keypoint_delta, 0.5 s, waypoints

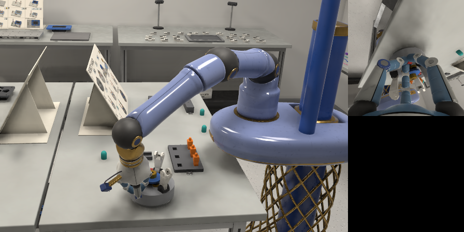R -76 642 972, 6 90 42, -25 -40 88, 3, tips 0 -3 144, 11 5 145, -12 6 146. Base. Camera 1526, 2 39 92, 100 -4 0

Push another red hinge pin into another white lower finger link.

R499501506498497505500501497t500503499i488499495m512497495 B500500500
